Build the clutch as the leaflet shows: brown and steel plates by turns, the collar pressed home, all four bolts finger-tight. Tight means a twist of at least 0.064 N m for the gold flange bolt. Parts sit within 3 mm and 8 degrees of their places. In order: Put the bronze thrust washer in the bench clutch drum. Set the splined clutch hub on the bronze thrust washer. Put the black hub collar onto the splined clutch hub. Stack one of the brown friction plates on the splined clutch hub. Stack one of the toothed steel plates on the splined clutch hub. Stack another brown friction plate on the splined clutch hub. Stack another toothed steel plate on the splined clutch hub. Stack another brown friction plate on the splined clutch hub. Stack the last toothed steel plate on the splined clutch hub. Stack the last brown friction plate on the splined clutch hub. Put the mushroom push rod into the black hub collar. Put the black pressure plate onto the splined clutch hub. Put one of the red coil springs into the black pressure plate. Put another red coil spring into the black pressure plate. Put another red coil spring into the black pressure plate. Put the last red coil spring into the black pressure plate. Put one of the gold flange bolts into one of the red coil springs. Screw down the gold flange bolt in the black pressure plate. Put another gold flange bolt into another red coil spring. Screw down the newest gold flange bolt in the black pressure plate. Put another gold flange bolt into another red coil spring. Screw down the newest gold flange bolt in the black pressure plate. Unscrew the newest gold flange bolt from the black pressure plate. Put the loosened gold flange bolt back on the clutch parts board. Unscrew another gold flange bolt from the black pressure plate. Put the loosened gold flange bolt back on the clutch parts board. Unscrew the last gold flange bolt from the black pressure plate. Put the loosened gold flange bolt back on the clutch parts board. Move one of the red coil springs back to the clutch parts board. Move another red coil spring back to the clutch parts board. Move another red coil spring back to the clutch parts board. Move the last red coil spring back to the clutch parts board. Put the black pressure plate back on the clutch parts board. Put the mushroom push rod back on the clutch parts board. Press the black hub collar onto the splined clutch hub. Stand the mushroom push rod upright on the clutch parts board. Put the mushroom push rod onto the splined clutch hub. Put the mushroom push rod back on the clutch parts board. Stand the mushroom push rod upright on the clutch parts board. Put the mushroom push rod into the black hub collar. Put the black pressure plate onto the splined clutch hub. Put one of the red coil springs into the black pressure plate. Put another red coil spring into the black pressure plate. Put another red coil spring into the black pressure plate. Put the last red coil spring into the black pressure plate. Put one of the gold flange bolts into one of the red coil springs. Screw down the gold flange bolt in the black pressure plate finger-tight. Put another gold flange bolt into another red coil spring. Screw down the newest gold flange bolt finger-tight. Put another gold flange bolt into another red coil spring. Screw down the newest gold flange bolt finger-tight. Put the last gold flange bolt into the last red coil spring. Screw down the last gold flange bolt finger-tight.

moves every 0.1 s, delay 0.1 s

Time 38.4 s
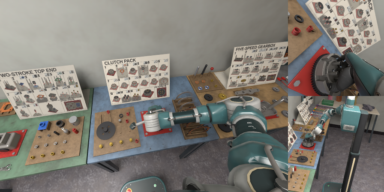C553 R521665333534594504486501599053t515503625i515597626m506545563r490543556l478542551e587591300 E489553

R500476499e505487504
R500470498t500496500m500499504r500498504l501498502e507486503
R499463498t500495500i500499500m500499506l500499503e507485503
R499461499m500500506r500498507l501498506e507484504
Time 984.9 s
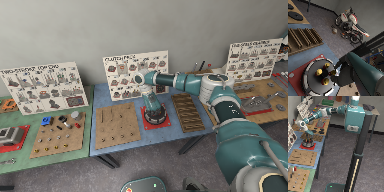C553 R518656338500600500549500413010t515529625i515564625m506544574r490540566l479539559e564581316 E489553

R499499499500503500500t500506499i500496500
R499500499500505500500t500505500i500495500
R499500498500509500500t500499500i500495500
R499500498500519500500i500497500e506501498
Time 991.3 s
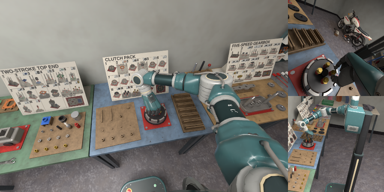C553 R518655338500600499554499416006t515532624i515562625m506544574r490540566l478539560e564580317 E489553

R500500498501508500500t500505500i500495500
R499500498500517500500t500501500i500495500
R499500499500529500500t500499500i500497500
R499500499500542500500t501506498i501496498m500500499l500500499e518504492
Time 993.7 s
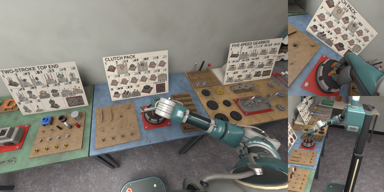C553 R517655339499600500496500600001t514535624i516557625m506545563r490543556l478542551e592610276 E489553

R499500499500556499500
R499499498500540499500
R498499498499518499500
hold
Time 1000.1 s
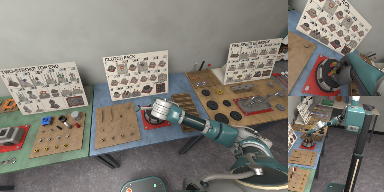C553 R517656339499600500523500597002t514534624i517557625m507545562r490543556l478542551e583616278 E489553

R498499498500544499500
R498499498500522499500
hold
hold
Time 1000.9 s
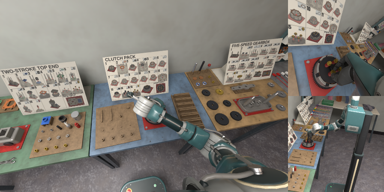C553 R517656339500600500564500576002t515535624i516558626m507545562r490543556l478542551e573622278 E489553

R499499499499456500500t500498500
R500499498500448500500t501498500i500502500e554466497
R500499498500446500500t500498500i500503500
R499499498500446500500t500497500
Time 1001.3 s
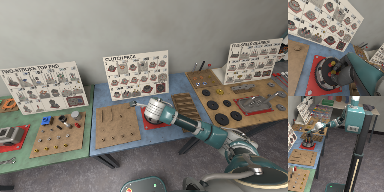C553 R517655339501600500507500600006t515532624i516560626m507545562r490543556l478542551e593609277 E489553

R498499498499446500500t500498500i500503500m500500502r500499501l500499501
R499500498499448500500t500499500i499502500r500499502l500500503
R499499499500451501500m500499507r500498506l501498505e519453519
R499499499500456501500m500498508r500499504l501499503e511452526
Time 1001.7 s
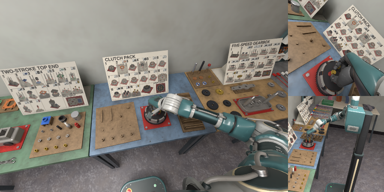C553 R517656338502600499435502576009t515530624i516563626m507545564r490542557l478541553e604592282 E489553

R501499501499462501500r500497504l501498505e503459526
R501500500499465501500m499501503r500498504
R501499500500464500500m499500502
R499499498499462500500m500500502
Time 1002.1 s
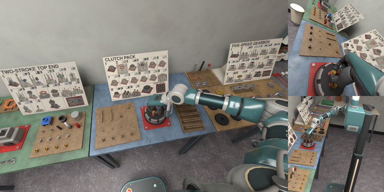C553 R517656339501600500404501529009t515530624i516563626m506544572r490539564l479539559e603581290 E489553

R498499498499460501500m500500502r500501501l500500501
R498499499500455501500r500501501e476506521
R499499499500449500500m500500501r500501501
R499499499499446499500
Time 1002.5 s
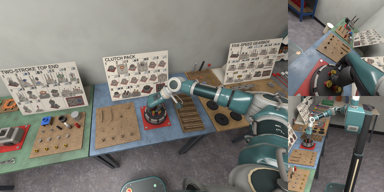C553 R517656339500600500406500466009t515530624i516563626m506544574r490540565l478539560e593584299 E489553

R499499498499446499500r500500501
R500499499500446499500e459499527
R500500499500446499500e459493526
R500500499500446499500
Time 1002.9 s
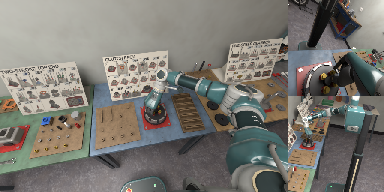C553 R517655338499600500459499409009t515530624i516563626m506544574r490540566l478539560e577583310 E489553

R500500499500446498500e463493518
R501500499500446498500
R500500500501448498500
R500500500501466499500
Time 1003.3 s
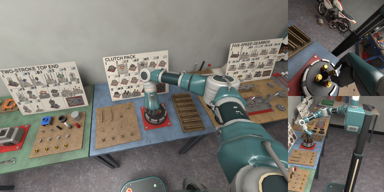C553 R517656338499600499527499404009t515530624i516563626m506543574r490540566l478539560e567581315 E489553

R500500499500487499500
hold
hold
R499499499501501499500t500502500i500497500e499496501
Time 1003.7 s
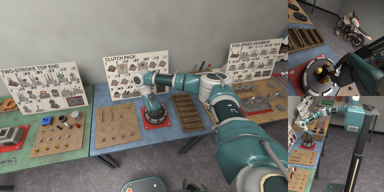C553 R518656338500600499555499416009t515530624i516563626m506543574r490540566l478539560e563580317 E489553

R499499499501502500500t500504500i500494500
R499499500501504500500t500504500
R500500499500508500500t500504500i501494499
R500500499500518500500t499504500i500498499
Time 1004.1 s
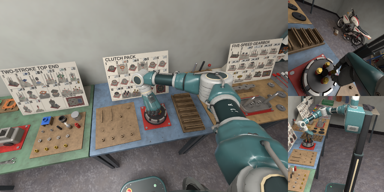C553 R518656338500600500551500414003t515533624i516559626m506544574r490540566l478539560e564580317 E489553

R499500499501530500500t499500500i501497499
R499500499501542500500t501504498i501493498m500500499r500500499l500500499
R499500499500550501500t502508497i502489497m500500497r500500497l501500497e527506488
R499500499500554501500t503511497i502488496
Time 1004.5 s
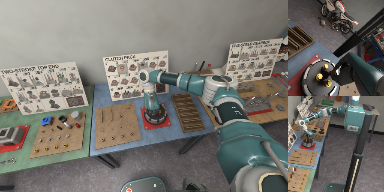C553 R517656338501600500503500400002t514534624i516557625m506544574r490540566l478539559e572583313 E489553

R498500500501555500500m500500497r500500497l501501497e538502481
R498500500501555500500m500500497r500500497l501501497
R499500500501555501500t502510497i501489496m500500497r500500497
R499500500501556501500m500500497r500500497l500500498e541497471
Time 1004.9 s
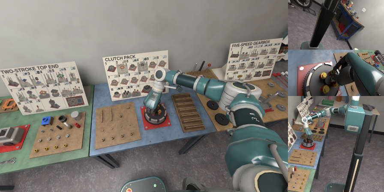C553 R517656338501600500436501423001t515534624i517557625m506544570r490540562l479540556e584583307 E489553

R499500500501554501500
R499500499502548501500m500500497r500501497l500500498
R499500499502542501500
R499500499501539500500m500500497l500501498e517490487
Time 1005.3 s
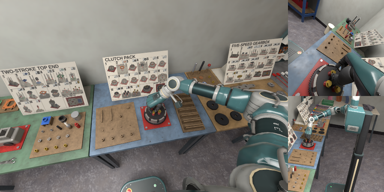C553 R517656339501600500400501490001t516534624i516556625m506544567r490540559l479540553e598582295 E489553

R499500499500536500500e513497487
R499500499500535501500m500501498r499501499l500501499e510511482
R499500498501535501500e506524478
R498500498501539500500e500536474
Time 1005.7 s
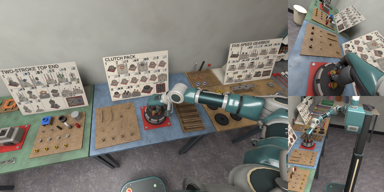C553 R517656339501600499410501544001t515534624i516556625m507544564r490541557l478541551e604581289 E489553

R498500499501544500500m500500499r500502499l500501499e491547472
R499500500501549500500
R499499500501553500500
R499499500501555500500t503512497i501491497
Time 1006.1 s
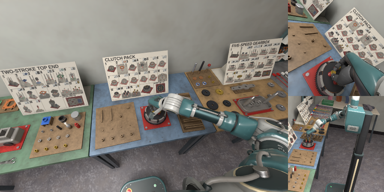C553 R517656339500600500462500592002t515534624i516556625m507545563r490543556l478542550e598603278 E489553

R499499499500556500500
R499500499500556500500
R498500499500556499500
R498499498500544499500
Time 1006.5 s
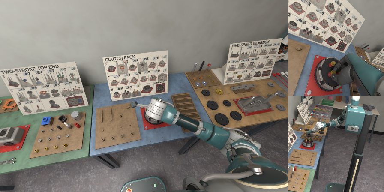C553 R517656340499600500542500591002t515534624i516556625m507545563r490543556l478542550e577620278 E489553

R498500498500522499500
hold
Rt505511496i502490496
R498500499499500499500
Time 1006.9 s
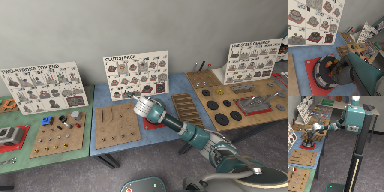C553 R518656339499600501567500574001t514534624i516557626m507545563r490543556l478542550e571623277 E489553

hold
R498499499
R498499499500498500500t501505499i500495499
R499499498500495500500t500500501i500499500
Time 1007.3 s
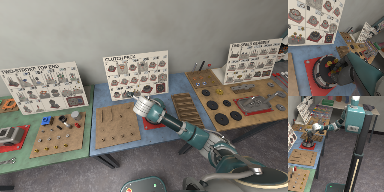C553 R518656339500600500567500574001t516535624i516557625m507545563r490543556l478542550e570623278 E489553

R500499498499483500500t500499500i500501500e521490501
R500499499499464499500t500499500i500501500
R500499499500451499500t501498499i500502499
R499499498500447500500t501497500i500503500
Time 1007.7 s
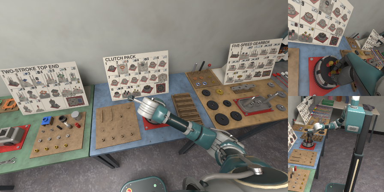C553 R518656339501600500535500594005t515532625i516559626m507545563r490543556l478542550e585616277 E489553

R499499498499446500500t500497500i500503500e549458500
R499499499499446500500i500503500m500500501r500499501l500500501
R499499499500449501500t499500500i499503500m500499505r500498504l500498504
R499499499500453501500m500499504r500499503l501497504e523462511
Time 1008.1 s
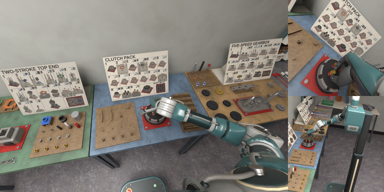C553 R517656339502600499458501591009t516529624i516562625m507545563r490542556l478542551e601599278 E489553

R499499499499457501500m500499507r500499506l501499503
R499499499499460501500m500500504l501500502e507466520
R499499499500463501500m500501504l500500502e502466523
R501499501500464500500m500500502r500500502
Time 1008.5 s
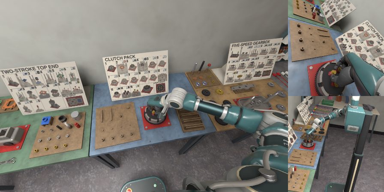C553 R517656338501600500413501549009t515530624i515564626m507543570r490541563l479540555e604585286 E489553

R501499500499463500500m500500502r500500502l500500502
R498499499499461501500m499500502r500500502
R498499499499458501500m499500502l500500502
R498499498500453500500r500499501
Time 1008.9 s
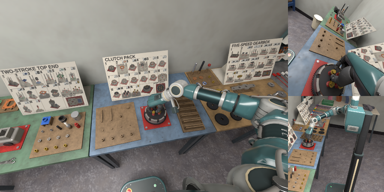C553 R517656339501600500400501503009t515530624i515564626m507544572r490541565l478540557e601584292 E489553

R499499499500449500500m500500501
R499499499499446499500l501500501e461502530
R499499499499446499500
R499499499500446499500
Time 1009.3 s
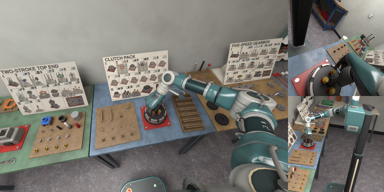C553 R517656338500600500424500435009t515530624i515564626m506543574r490540566l478539559e588586302 E489553

R500500498500446499500e460492525
R501500499500446498500
R501500500501446498500
R500500499500446498500e471492513
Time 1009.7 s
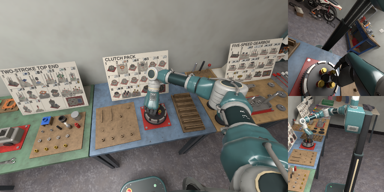C553 R517656338499600500493500400009t515530624i515564626m506543574r490540566l479539559e572584312 E489553

R500500499500452498500e477487512
R500499500500472499500
R500499500501491499500
R500500499501499499500
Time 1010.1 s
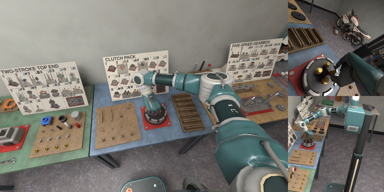C553 R518656338500600499554499416009t515530624i515564626m506543574r490540566l479539559e564580317 E489553

hold
Rt500504500i500496500
R499499499500501500500t500505500i501495500
R499499499500503500500i501494500
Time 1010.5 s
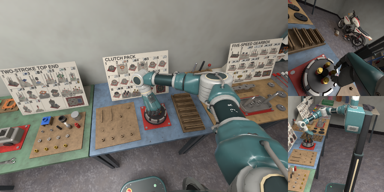C553 R518656338500600500555499416006t515532624i515562626m506543574r490540566l479539559e563580317 E489553

R500500499500505500500t500504500i501494500
R500500499501510500500t500499500i500496500
R499500499501520500500t500504498i500496498
R499500499500531500500t501509497i501492496m500500497r500501498l500500498
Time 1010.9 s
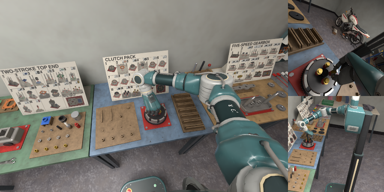C553 R518656338500600500544500410003t515533625i516558626m506544574r490540566l479539559e565581316 E489553

R499500499500543500500t502512496i502490496r500500497e519506491
R498500499501552501500m500500497r500500497l501500497
R498500499501555501500m500500497r500500497e535503484
R499500499501555501500m500500497r500500497l501501498
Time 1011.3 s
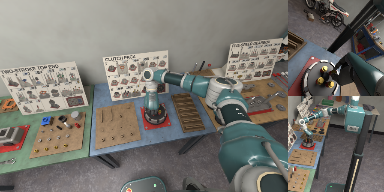C553 R517656338501600500489500401000t515535624i517558625m506544571r490540563l479540557e572583312 E489553

R499500500500555501500m500500497r500500497l500500498
R498500500500555501500e541500473
R498500499501555500500m500500497r500500497l500500498
R499500499501554500500
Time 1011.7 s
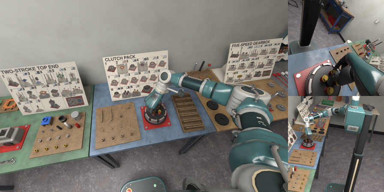C553 R517656339501600499420500441000t515535624i517557625m506544568r490540560l479540554e589584303 E489553

R499500499501548501500m500500497r500501498l500501498
R499500500501542501500e522490482
R499500500501539500500m500501498r500501499l500501499
R499500499501537500500e512502485
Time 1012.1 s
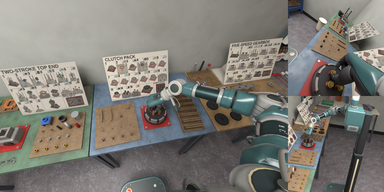C553 R517656339501600499401501516000t515535624i517557625m506544564r490541558l479541552e602580292 E489553

R498500498501536501500m500501499r499501499l500501499e509516480
R498500499500537501500e504530476
R498500499500542500500e496543472
R498500500501546500500r500502499e487549472
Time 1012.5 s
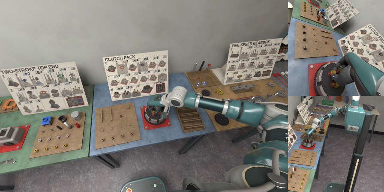C553 R517656339500600499424501565001t515535624i517557625m506545563r490542557l478542551e603591282 E489553

R499500500501551500500
R499499500501554500500
R499499500501556499500
R499500500501557499500
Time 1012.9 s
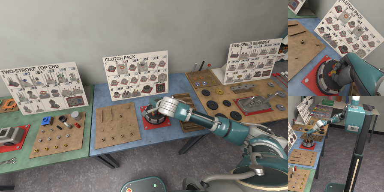C553 R517656339499600500489500599001t514535624i517557625m506545563r490543556l478542551e591611276 E489553

R499500499500557499500
R499499499500554499500t504511497e444528506
R499500498500535499500
hold
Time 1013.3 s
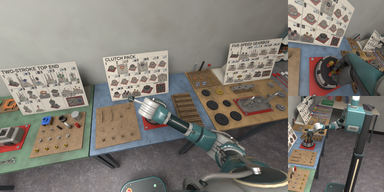C553 R517656339499600500557500582001t514535624i517557625m506545563r490543556l478542551e574622277 E489553

R499499498499503499500
hold
hold
hold
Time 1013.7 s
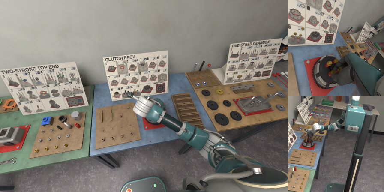C553 R517656339500600500567500574001t515535624i517557625m506545563r490543556l478542551e570623278 E489553

hold
R500500498500497500500t502506498i500495498
R501500498500490500500t500501500i500499500
R501499499500472500500t500499500i500501500
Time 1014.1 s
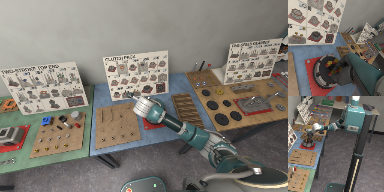C553 R518657339500600500564500577002t515535624i516558625m506545563r490543556l478542551e571623277 E489553

R500499500500453500500t500498500i500501500
R500499499500443500500t500498500i500502500e559463498
R500499498500441500500t500498500i500503500
R499499499499442500500t500498500i500503500
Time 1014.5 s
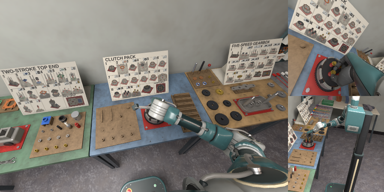C553 R518656339501600500501500600006t515532624i516560625m506545563r490543556l478542551e588613276 E489553

R498499499499444500500i500503500m500500502r500499502l500499501
R499499499500450501500i499502500m500498504r500498503l501498503
R499499499500456501500i499502500m500499507r500498507l501498506e515463516
R500499499500460501500m500500505r500500504l500500504
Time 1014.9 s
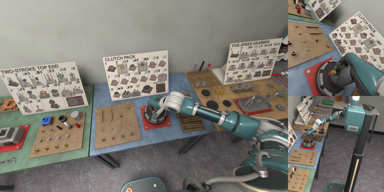C553 R517656339501600500430501572009t515530624i516563625m506544566r490542558l478540553e602596279 E489553

R500499500500462501500m500501504r500500503l500499502
R500499499499462501500m500500502r500500502l500500502
R499499499499462500500m500500502
R499500499500458500500m500500502r500500502
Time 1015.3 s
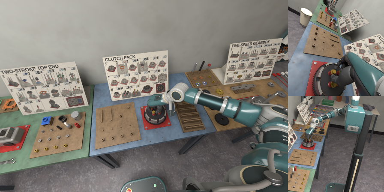C553 R517656339501600500401501516009t515530624i516564625m506544571r490541563l478540558e602588288 E489553

R498500499500452500500m500500502r500500502l500500501
R498499499499448500500
R498500499499444500500m500500501r500499501
R499500498499455500500m500500501r500499501l501500501
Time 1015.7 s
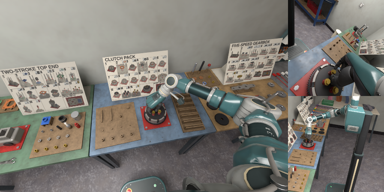C553 R517656339500600500417500444009t515530624i516564625m506544573r490541565l478540559e589591298 E489553

R499499498500477499500
Rl501499501
hold
R500500499
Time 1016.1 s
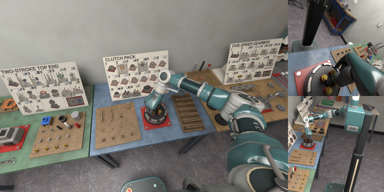C553 R517656338500600500430500428009t515530624i516564625m507544574r490540566l479539560e585591301 E489553

hold
hold
R499500500
hold
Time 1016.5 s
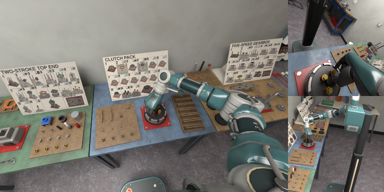C553 R517657339500600500430500428009t515530624i516564625m507544574r490540566l479539560e585591302 E489553

hold
hold
R500499498500490500500
R500498498500482500500
R499498499500487500500
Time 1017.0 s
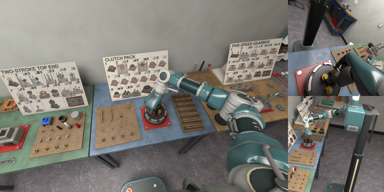C553 R517656339500600500438500422009t515530624i516564625m507544574r490540566l479539560e582591303 E489553

hold
R500500498
hold
hold
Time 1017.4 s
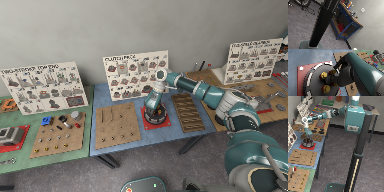C553 R517656338500600500444500417009t515530624i516564625m507544574r490540566l479539560e581591304 E489553

hold
Rt500505500i500495500
hold
Ri500495500
Rt500504500i501495500
